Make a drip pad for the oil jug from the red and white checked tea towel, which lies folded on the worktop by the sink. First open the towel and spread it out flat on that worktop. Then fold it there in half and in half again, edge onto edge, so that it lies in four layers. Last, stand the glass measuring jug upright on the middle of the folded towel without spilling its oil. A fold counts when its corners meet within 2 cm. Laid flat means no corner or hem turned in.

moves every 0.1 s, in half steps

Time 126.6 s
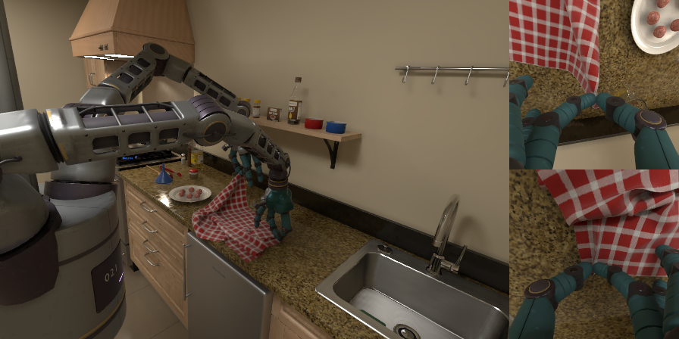C518 R539656515509599506449500586000t500483732i537625732m500509736r463635729e469523429 L488612599500597525430482569000t500518731i537375732m500492734r463376732e389479559

hold
hold
hold
R497496497r500505497
R495496498503500501500t500506497i500508496m500490494r500511493
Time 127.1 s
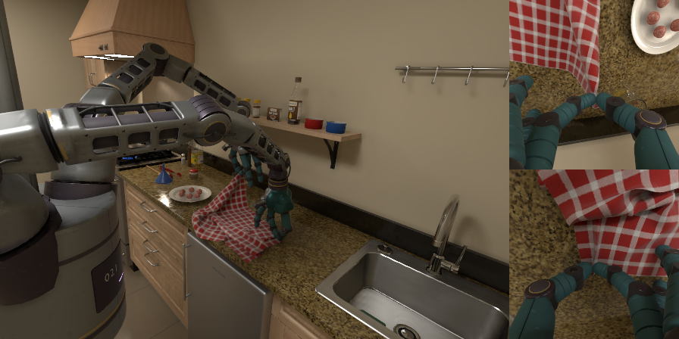C518 R539656515509599506449500586000t500483732i537625732m500509736r463635729e469523429 L488612599500597525430482569000t500518731i537375732m500492734r463376732e389479559

R495494498t500492499i500525486m500509498r500523483
R497492497503498501500t500482499i500529482m500522499r500517487
R497490499503498501500t500480500i500526483m500526500
R497488499i500518487m500519501r500508494
R496488500503500501500t500493500i500511491r500509493
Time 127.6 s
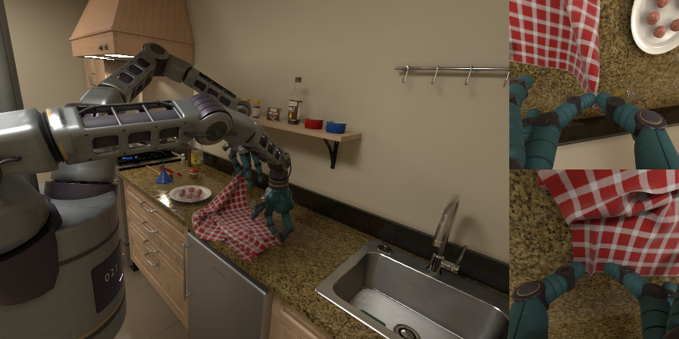C518 R538655516508599508448498585039t500465732i537659711m500533734r463649719e470521427 L488612599500597525430482569000t500518731i537375732m500492734r463376732e389479559

R495488498m500502500r500508494
R497490497501500502500r500507493
R497490497501500504500r500508493
R497490499r500506494
R497490497503500501500r500506494
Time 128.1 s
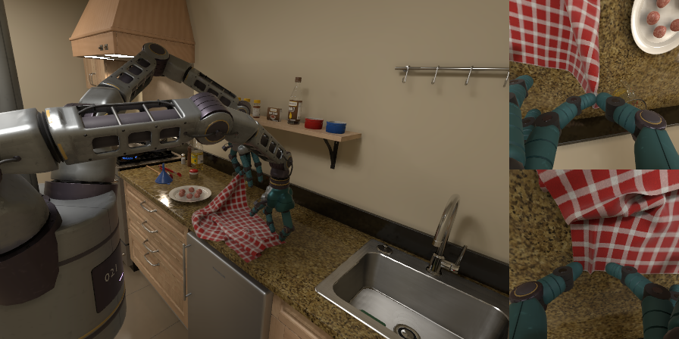C518 R538654516506599509448496585043t500463732i537664707m500535734r463660710e471521426 L488612599500597525430482569000t500518731i537375732m500492734r463376732e389479559

Rr500504496
R497494497
hold
hold
hold
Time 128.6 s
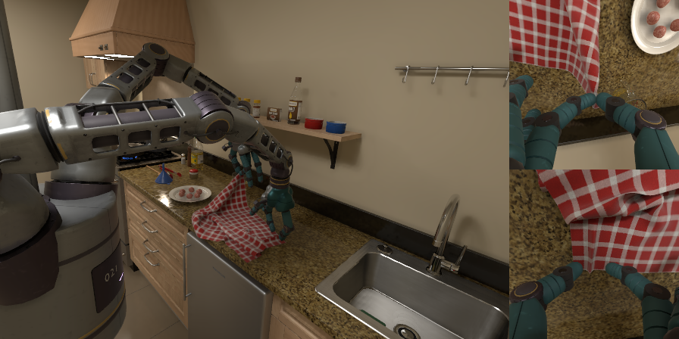C518 R538653516506599509448495585043t500463732i537664707m500535734r463664706e471520426 L488612599500597525430482569000t500518731i537375732m500492734r463376732e389479559

hold
hold
hold
hold
hold
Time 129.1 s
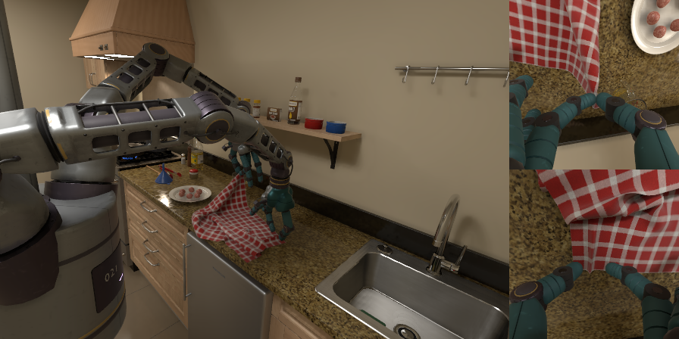C518 R538653516506599509448495585043t500463732i537664707m500535734r463664706e471520426 L488612599500597525430482569000t500518731i537375732m500492734r463376732e389479559

hold
hold
hold
hold
hold
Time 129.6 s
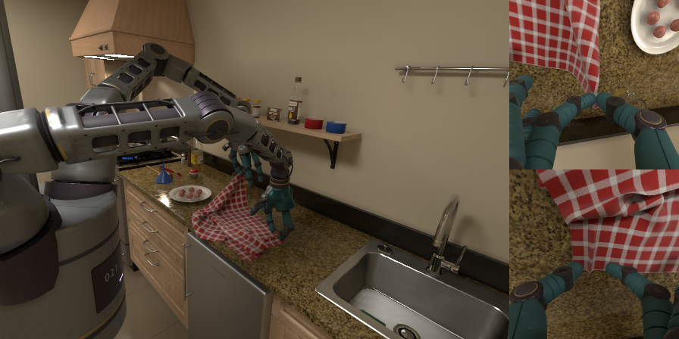C518 R538653516506599509448495585043t500463732i537664707m500535734r463664706e471520426 L488612599500597525430482569000t500518731i537375732m500492734r463376732e389479559

hold
hold
hold
hold
hold
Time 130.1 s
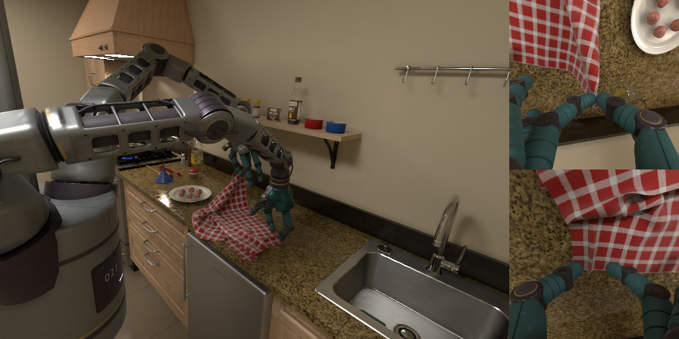C518 R538653516506599509448495585043t500463732i537664707m500535734r463664706e471520426 L488612599500597525430482569000t500518731i537375732m500492734r463376732e389479559

hold
hold
hold
hold
hold
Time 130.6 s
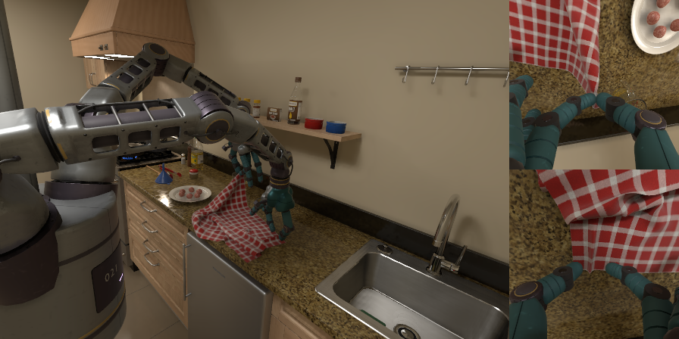C518 R538653516506599509448495585043t500463732i537664707m500535734r463664706e471520426 L488612599500597525430482569000t500518731i537375732m500492734r463376732e389479559

hold
hold
hold
hold
hold
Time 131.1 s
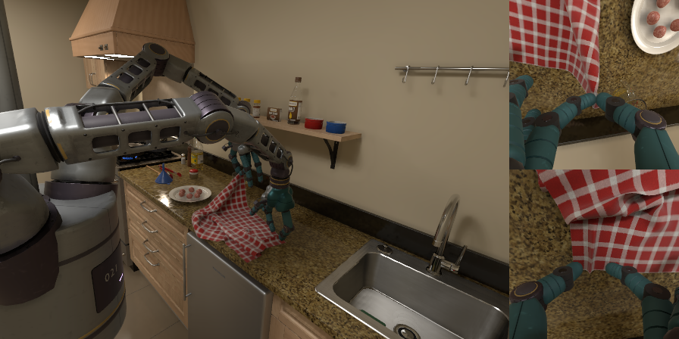C518 R538653516506599509448495585043t500463732i537664707m500535734r463664706e471520426 L488612599500597525430482569000t500518731i537375732m500492734r463376732e389479559

hold
hold
hold
hold
hold
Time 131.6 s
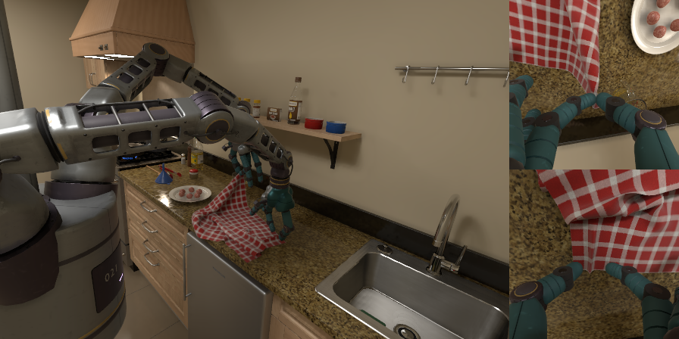C518 R538653516506599509448495585043t500463732i537664707m500535734r463664706e471520426 L488612599500597525430482569000t500518731i537375732m500492734r463376732e389479559

hold
hold
hold
hold
hold
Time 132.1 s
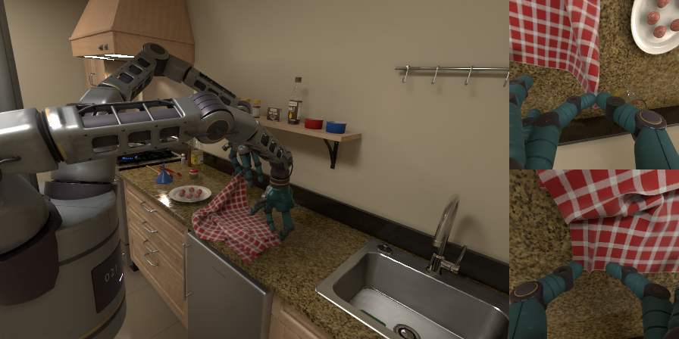C518 R538653516506599509448495585043t500463732i537664707m500535734r463664706e471520426 L488612599500597525430482569000t500518731i537375732m500492734r463376732e389479559

hold
hold
hold
hold
hold
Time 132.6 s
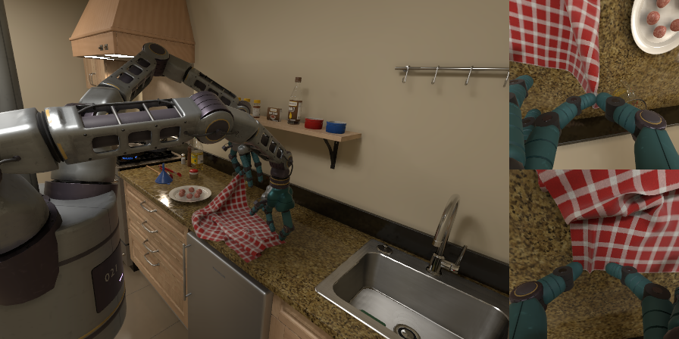C518 R538653516506599509448495585043t500463732i537664707m500535734r463664706e471520426 L488612599500597525430482569000t500518731i537375732m500492734r463376732e389479559

hold
hold
hold
hold
hold
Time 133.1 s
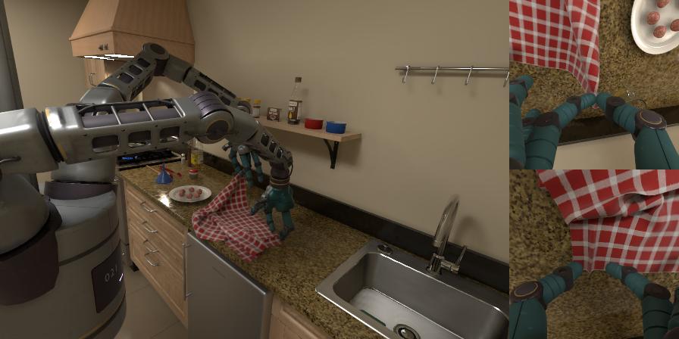C518 R538653516506599509448495585043t500463732i537664707m500535734r463664706e471520426 L488612599500597525430482569000t500518731i537375732m500492734r463376732e389479559

hold
hold
hold
hold
hold
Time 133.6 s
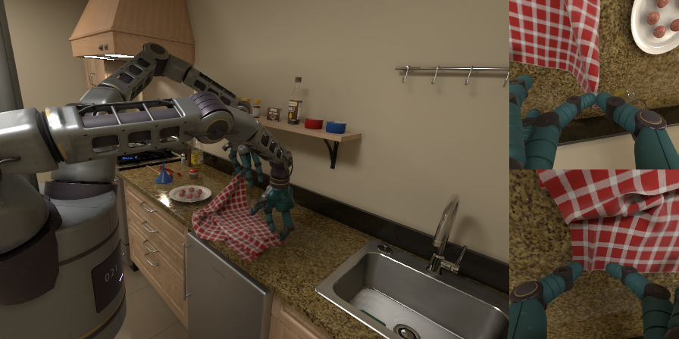C518 R538653516506599509448495585043t500463732i537664707m500535734r463664706e471520426 L488612599500597525430482569000t500518731i537375732m500492734r463376732e389479559

hold
hold
hold
R499508496
R499520496
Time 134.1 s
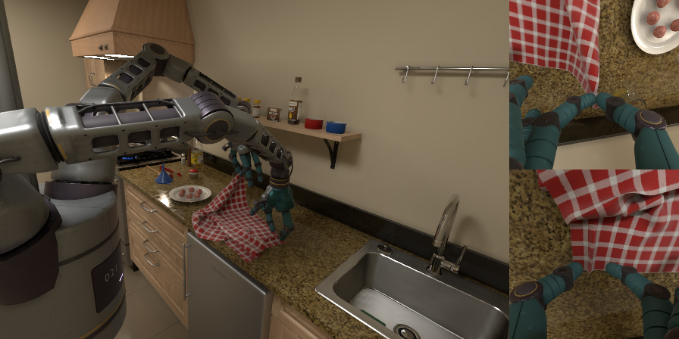C518 R538654516506599510448495585043t500463732i537664707m500535734r463665706e471521426 L488612599500597525430482569000t500518731i537375732m500492734r463376732e389479559

R498520494
hold
hold
Rt500499501
hold
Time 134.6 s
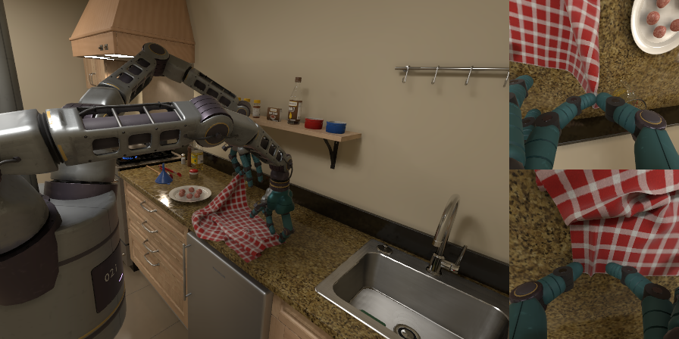C518 R538656516506599509448496585043t500464731i537664707m500535734r463664706e471523426 L488612599500597525430482569000t500518731i537375732m500492734r463376732e389479559

hold
hold
hold
Rt500498501
hold
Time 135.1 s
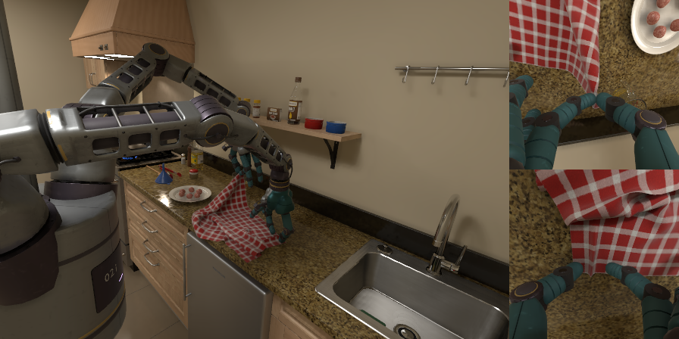C518 R538656516506599509448496585043t500464731i537664707m500535734r463664706e471523427 L488612599500597525430482569000t500518731i537375732m500492734r463376732e389479559

R497502499
hold
hold
Rt500498501
R497502497502498499500t500499501
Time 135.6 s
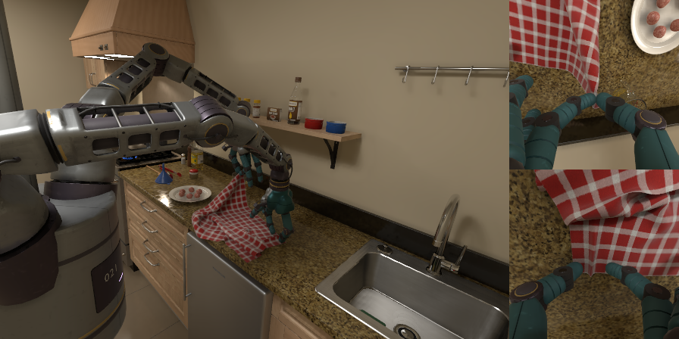C518 R538656516506599509448496585043t500463732i537664707m500535734r463664706e471523427 L488612599500597525430482569000t500518731i537375732m500492734r463376732e389479559

Rt500504500m500496500
hold
Rt500505500m500496500
R496500500t500504500m500496500
R496500500t500504500m500496500
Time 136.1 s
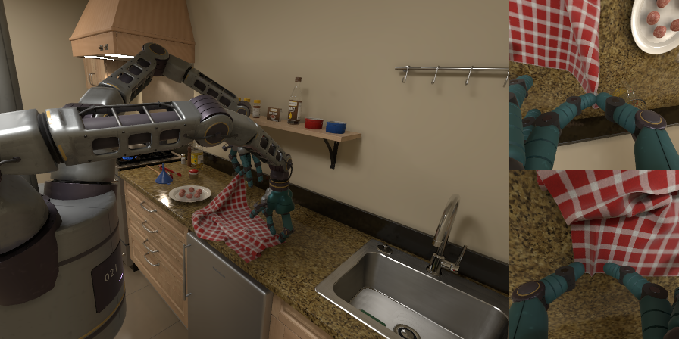C518 R538656516507599509447496585035t500467732i537664707m500530734r463664706e471523427 L488612599500597525430482569000t500518731i537375732m500492734r463376732e389479559

Rt500504500m500496500
Rt500504500m500496500
Rt500504500m500496500
Rt500504500m500496500
Rt500504500m500496500
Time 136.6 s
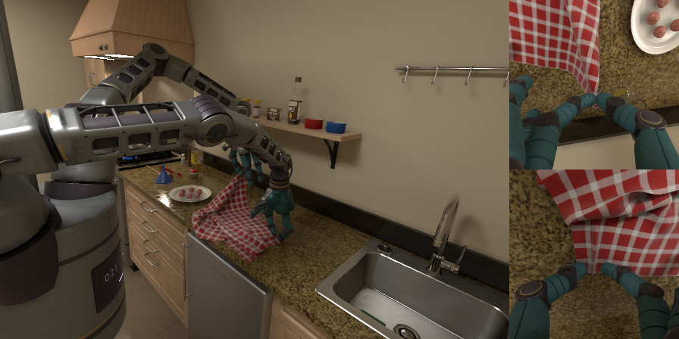C518 R538656516507599509447496585024t500472731i537664707m500524734r463664706e471523427 L488612599500597525430482569000t500518731i537375732m500492734r463376732e389479559

Rt500504500m500496500
Rt500504500m500496500
Rt500504500m500496500
Rt500504500m500496500
Rt500504500m500496500
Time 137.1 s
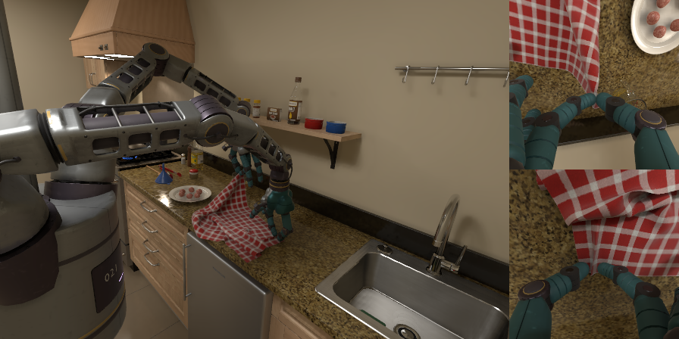C518 R538656516507599509447496585014t500476731i537664707m500518734r463664706e471523427 L488612599500597525430482569000t500518731i537375732m500492734r463376732e389479559

Rt500504500m500496500
Rt500504500m500496500
Rt500504500m500496500
Rm500496500
Rt500504500m500495500
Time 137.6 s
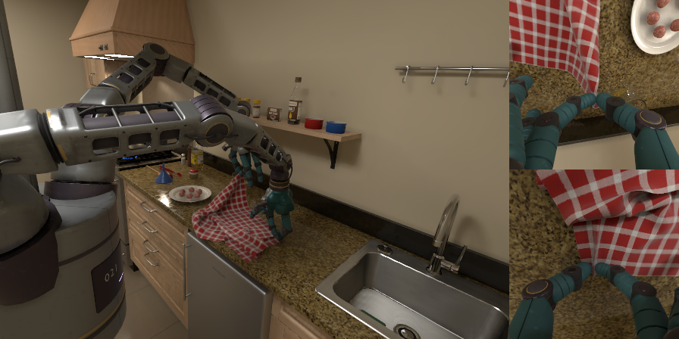C518 R538656516507599509447496585004t500481731i537664707m500513734r463664706e471523426 L488612599500597525430482569000t500518731i537375732m500492734r463376732e389479559

R495502498m500495500
Rt500504500m500495500
R497502497t500501500m500498499
Rt500505498i500497503m500491496r500496503
Rt500509496i500491508m500485493r500490508
